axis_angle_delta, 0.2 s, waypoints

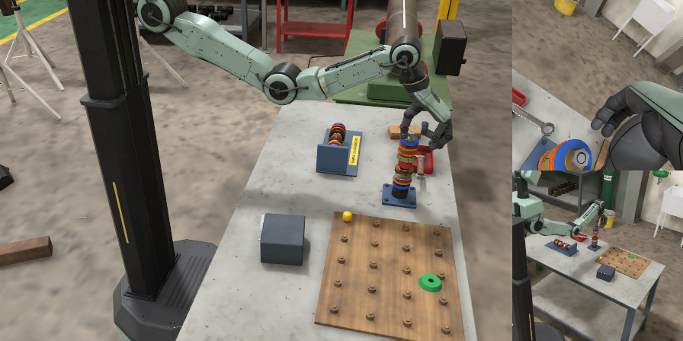R 835 -49 215, -20 1 -98, 98 -2 -20, 62, tips 19 15 148, 30 96 150, 8 96 150, -14 48 80. Base. Camera 694 -1270 894, -22 80 -56, 97 25 -2

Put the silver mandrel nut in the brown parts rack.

position: -0.1 0.0 0.0; rotation: -0.09 0.91 0.41 0.1; gripper: 6.1; thumb: 0.0 0.2 0.0; index: 0.0 0.0 0.0; middle: 0.0 0.0 0.0; ring: 0.0 0.0 0.0
base: 0.0 0.0 0.0
